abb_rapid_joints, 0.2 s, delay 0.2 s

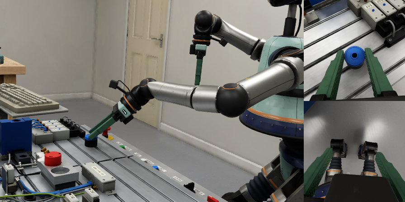R joints 114 11 -90 99 -66 90 -92, 346 15 195, 0 0 -100, 0 -100 0, 80. L joints 65 48 -72 85 -147 60 64, 648 339 40, 71 20 -68, 29 -96 2, 38. Torso joints 249. Camera 307 1369 390, 15 -97 -21, -98 -17 7
T_ROB_R: MoveAbsJ [113.6,11.0,-90.5,98.9,-66.5,90.4,-92.1], vmax, fine, tool0;
T_ROB_R: g_MoveTo 80.0;
T_ROB_L: MoveAbsJ [64.9,48.5,-72.1,85.4,-147.1,60.0,64.2], vmax, fine, tool0;
T_ROB_L: g_MoveTo 37.6;
Set_torso [248.6];

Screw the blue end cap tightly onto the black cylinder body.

T_ROB_R: MoveAbsJ [113.6,10.8,-90.5,98.5,-66.4,90.6,-92.3], vmax, fine, tool0;
T_ROB_L: MoveAbsJ [64.7,54.1,-73.4,83.4,-131.5,44.4,40.1], vmax, fine, tool0;
T_ROB_L: g_MoveTo 27.8;
